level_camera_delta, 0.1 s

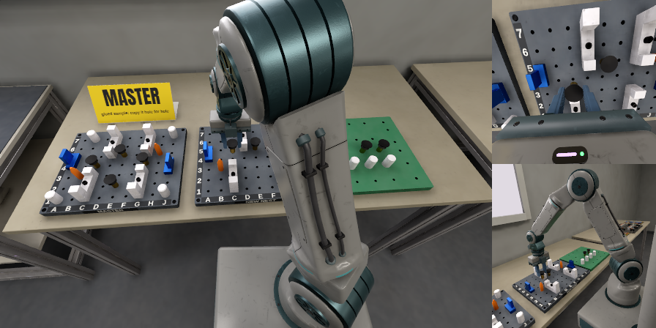R -43 546 469, 0 100 1, 100 0 7, 33. Base. Head -1 54. Camera 646, 0 81 58, 100 0 0

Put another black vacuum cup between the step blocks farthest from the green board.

R498518500500500501467 B500500500 E499500
